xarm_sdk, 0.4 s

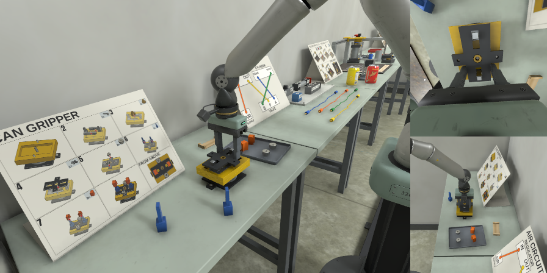R 297 -449 879, 0 0 -100, 0 -100 0, 56. Camera 804 -42 1229, -65 -64 -41, -67 73 -8
arm.set_servo_cartesian([296.7, -449.1, 879.1, -179.9, -0.2, -0.2])
arm.set_gripper_position(429)

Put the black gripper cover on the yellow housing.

arm.set_servo_cartesian([296.1, -448.6, 867.1, -179.9, -0.2, -0.2])
arm.set_gripper_position(351)
